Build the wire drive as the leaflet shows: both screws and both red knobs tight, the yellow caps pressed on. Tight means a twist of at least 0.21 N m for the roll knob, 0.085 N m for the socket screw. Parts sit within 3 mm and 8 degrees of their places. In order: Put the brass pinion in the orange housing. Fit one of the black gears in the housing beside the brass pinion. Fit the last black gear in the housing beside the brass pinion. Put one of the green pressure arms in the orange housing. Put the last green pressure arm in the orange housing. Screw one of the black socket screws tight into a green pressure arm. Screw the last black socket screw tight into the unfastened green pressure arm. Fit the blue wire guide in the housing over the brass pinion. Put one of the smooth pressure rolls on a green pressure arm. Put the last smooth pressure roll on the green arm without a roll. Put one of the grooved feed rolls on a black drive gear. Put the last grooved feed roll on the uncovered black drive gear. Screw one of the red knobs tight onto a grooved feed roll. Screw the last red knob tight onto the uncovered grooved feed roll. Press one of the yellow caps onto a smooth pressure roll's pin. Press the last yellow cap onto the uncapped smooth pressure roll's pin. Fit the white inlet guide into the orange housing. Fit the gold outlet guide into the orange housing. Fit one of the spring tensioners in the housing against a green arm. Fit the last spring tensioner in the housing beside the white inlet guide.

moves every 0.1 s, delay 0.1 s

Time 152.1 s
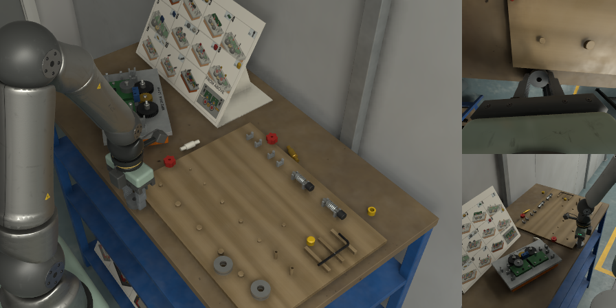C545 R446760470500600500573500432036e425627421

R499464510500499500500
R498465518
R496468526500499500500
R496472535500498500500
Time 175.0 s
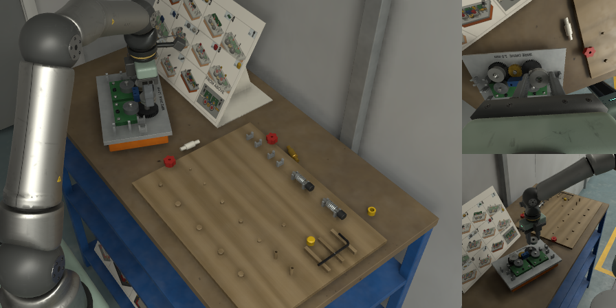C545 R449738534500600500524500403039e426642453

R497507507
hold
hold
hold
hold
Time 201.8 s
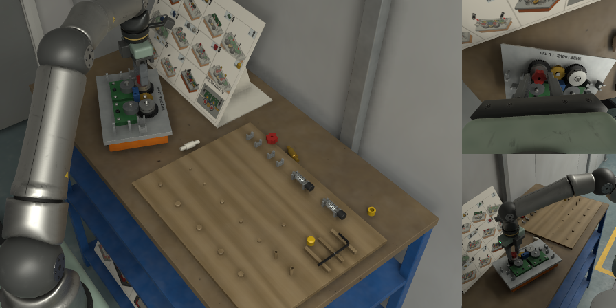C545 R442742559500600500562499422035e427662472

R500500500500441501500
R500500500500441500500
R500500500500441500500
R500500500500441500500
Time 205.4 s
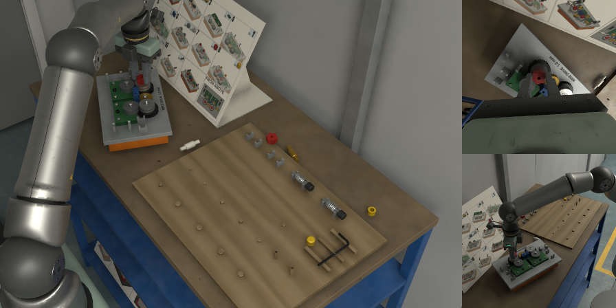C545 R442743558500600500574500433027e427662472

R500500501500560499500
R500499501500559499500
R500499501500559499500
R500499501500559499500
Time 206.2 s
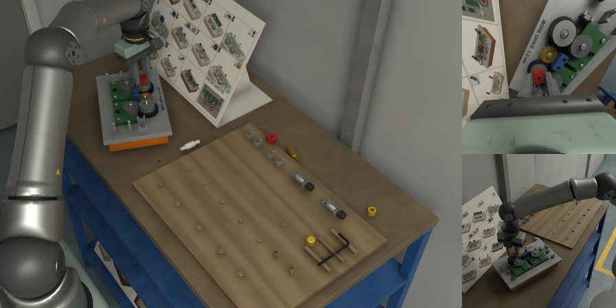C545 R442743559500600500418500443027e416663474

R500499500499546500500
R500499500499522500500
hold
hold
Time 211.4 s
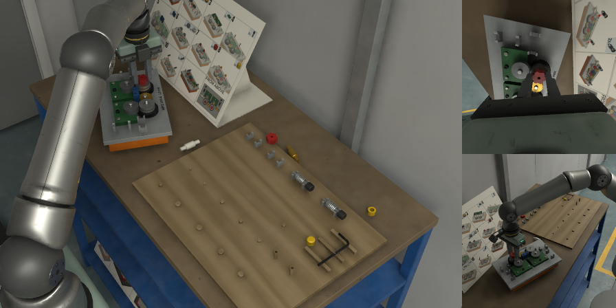C545 R442742558500600499596500527027e433663471

R499500501500559499500
R500500501500559499500
R500500501500560499500
R500500501500560499500
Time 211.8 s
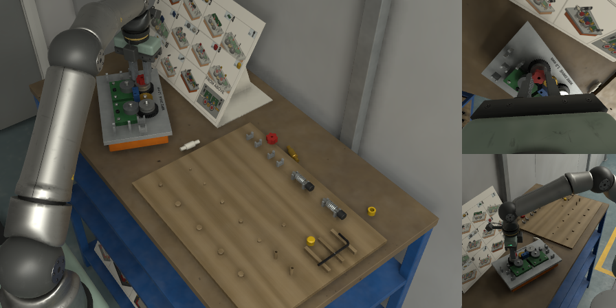C545 R442743558500600499582500442027e428662472

R500500501500560499500
R500499501500561499500
R500499501501561499500
R499500501501561499500
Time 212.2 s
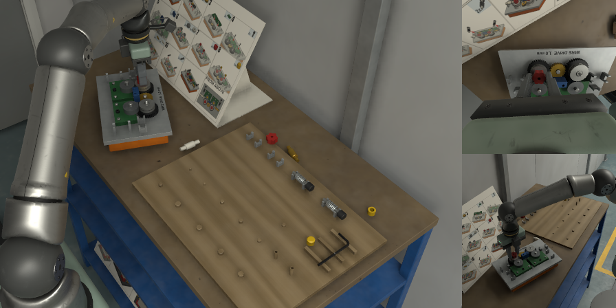C545 R442742559500600499506499400028e422662473

R499500501500561500500
R500500501500561500500
R501500500500556499500
R500500500500535500500
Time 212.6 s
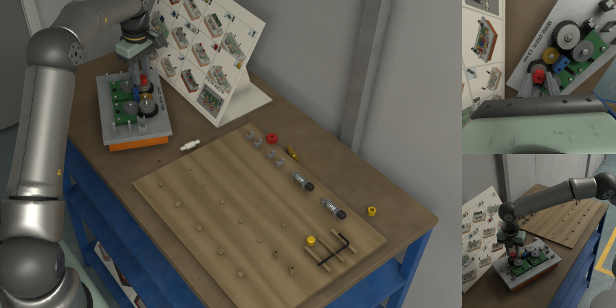C545 R442742559500600500426500433028e417663474

R500500500500514500500
hold
hold
R500500499500500500500
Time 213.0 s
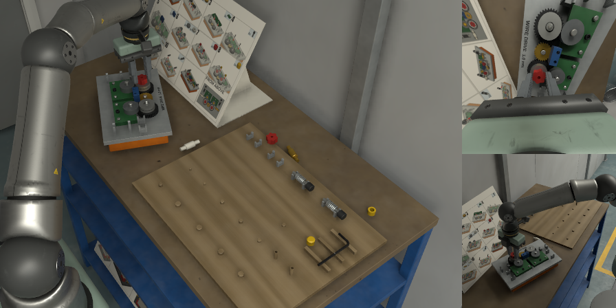C545 R442742559500600500413500450027e416664475

hold
R500500499500500500510
R500500499500500500507
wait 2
R501494500
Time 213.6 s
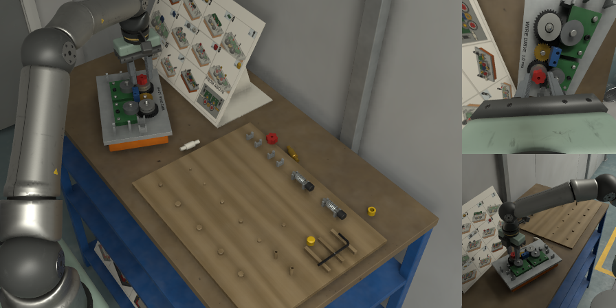C545 R442742559500600500413500450034e416663474

R502484499500499500500
R511480493500493500500
R525486483500483500500
R537494475500475500508
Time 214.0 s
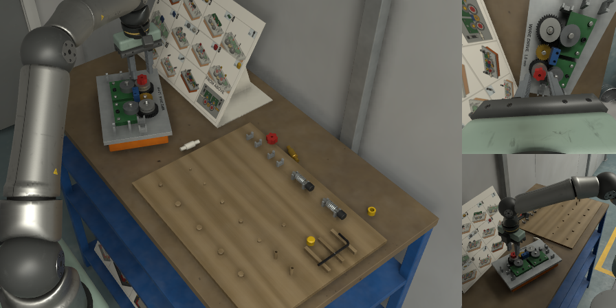C545 R445736556500600500418500443034e419659471

R542499471500471500500
R543501470499470500500
R544501470500470500500
R545501471500470500500
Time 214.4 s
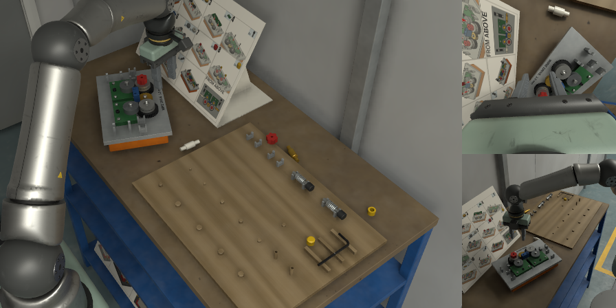C545 R462736546500600500445500417042e427654465

R545502472500470500500
R546505475500469500500
R548506477499469500500
R549508480499470500500
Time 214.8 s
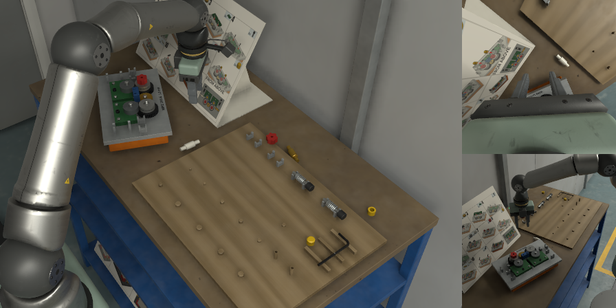C545 R484737532500600500494500400042e441651458

R550510483500470500500
R550510484500470500500
R551509485500470500500
R550507485500471500500
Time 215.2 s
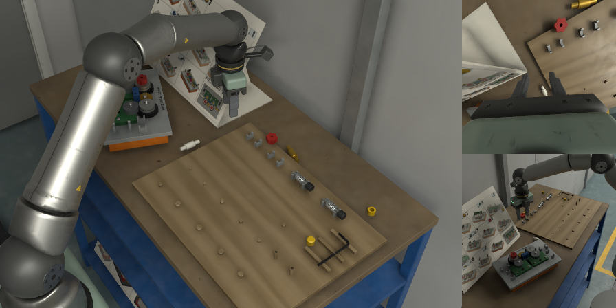C545 R506741525500600500539500408042e455657456

R548505486500472500500
R539506488500477500500
R526510492500485500500
R513509496500492500500
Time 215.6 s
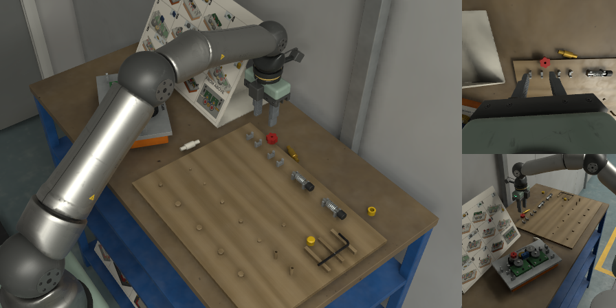C545 R525744519500600500570500428042e467665455

hold
hold
hold
R500510501
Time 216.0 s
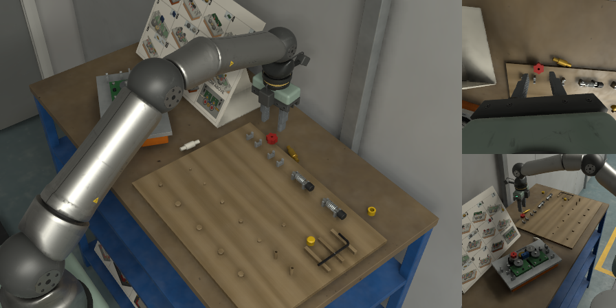C545 R527746519500600500573500432042e468666455

R500520500
R500523500
R500521500
R500518500
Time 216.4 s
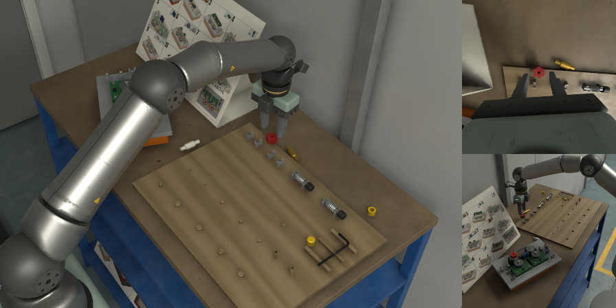C545 R527753519500600500573500432042e469668456

R500515500
R500509500
hold
hold
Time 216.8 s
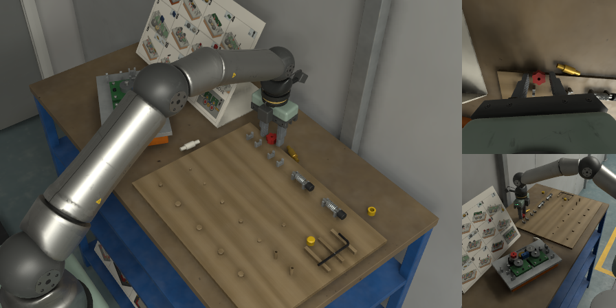C545 R527759519500600500573500432042e470670457

R500500500500499500474
hold
hold
hold
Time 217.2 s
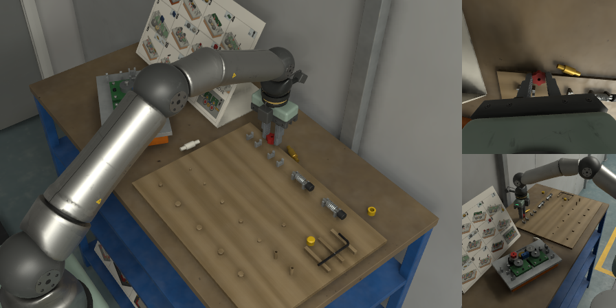C545 R527759519500600500574500432027e470670457

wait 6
R500490500
R498479500500499500500
R490472502500489500500
R480472505500478500500
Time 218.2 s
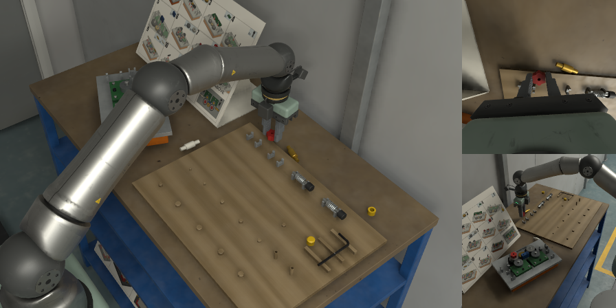C545 R527755519500600500574500433027e469668456

R472478507500470500500
R468487507500466500500
R467492508500463500500
R467492508500463500500
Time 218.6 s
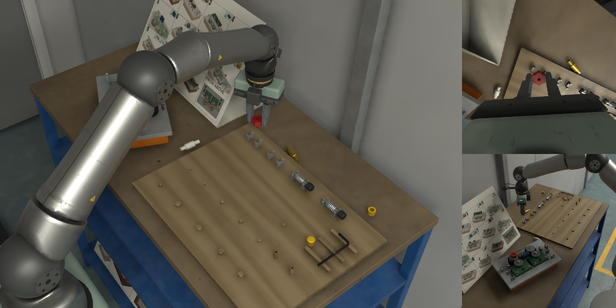C545 R516746522500600500595500469027e464660453

R467491508500463500500
R466490508500463500500
R466488507500464500500
R467488507499464501500
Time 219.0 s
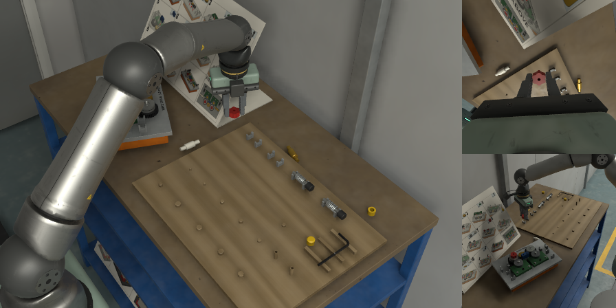C545 R501742525501600501597499525027e459654450

R467489508499463501500
R467492508500463500500
R466494508500464500500
R466497508500463500500
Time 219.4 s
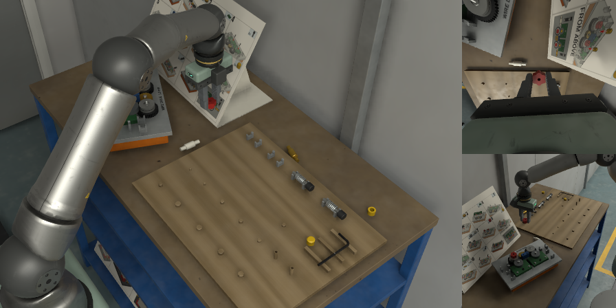C545 R485737528500600500563500578027e455649448

R467499508500463500500
R467499507500464501500
R467499508500464501500
R467500508500463500500
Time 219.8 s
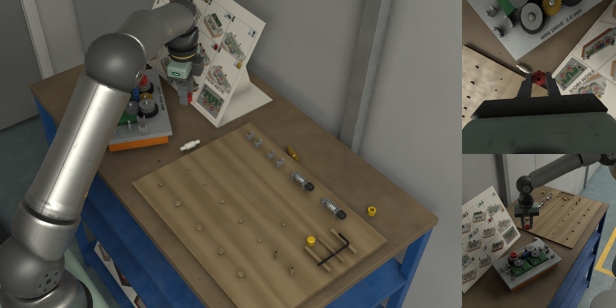C545 R472736531500600500519500598027e453648448

R467499508500463500500
R467500507500464500500e494499504
R469501507500466500500
R471501507500469500500
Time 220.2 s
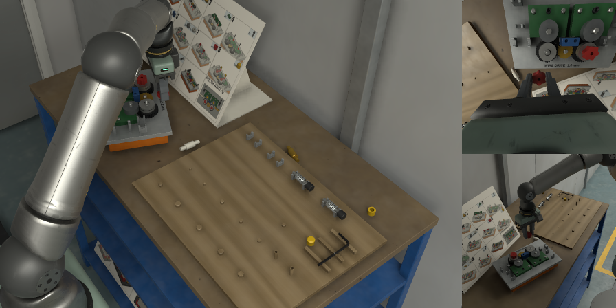C545 R455736535500600500457500590027e451648450

R479506505500477501500
R488509503500486501500
R495507501500493500500
hold
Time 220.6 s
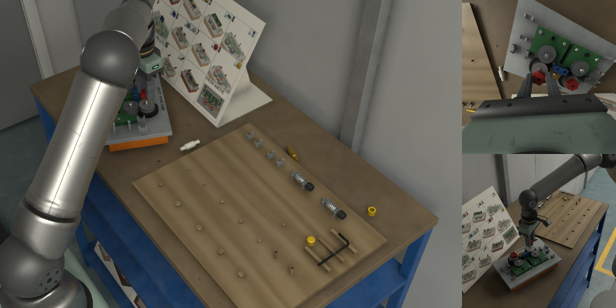C545 R448738537500600500433500574027e451650451

hold
hold
hold
R500502500
R500504500
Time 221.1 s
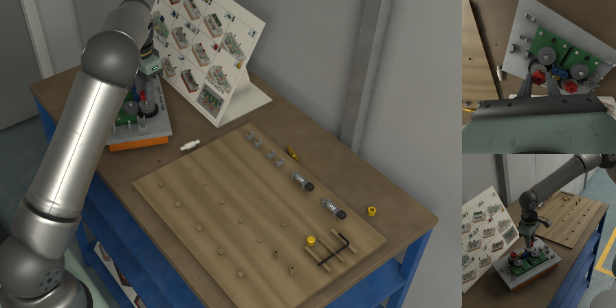C545 R447739537500600500431500573027e451650452

R500505500
R501504500
R501504500
R500504500
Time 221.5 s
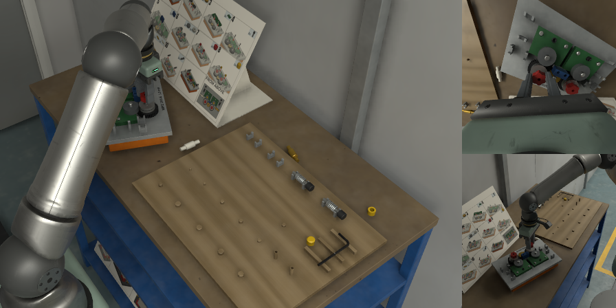C545 R447741537500600500431500573027e451651452

R500505500
R500506501
R500503501
R500500500500500500500
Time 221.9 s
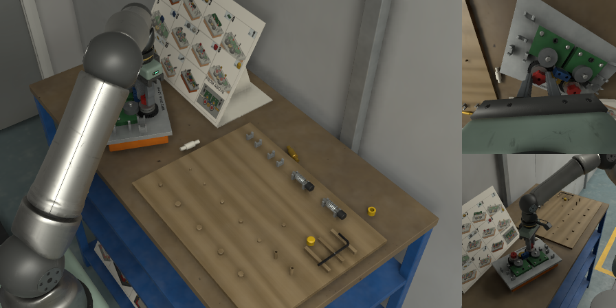C545 R447742537500600500431500573027e451651453

R500500501
hold
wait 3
R500500502501525500500
R500501502501550500500
